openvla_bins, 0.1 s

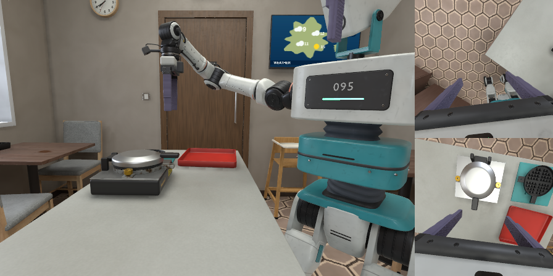R -131 -112 832, -1 99 15, 1 -15 99, 128. L 223 -138 265, -1 99 15, -67 -12 73, 128. Base. Camera 290, 1 -99 -15

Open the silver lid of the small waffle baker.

128 128 128 128 128 128 255 128 128 128 128 128 128 255 128 128 128
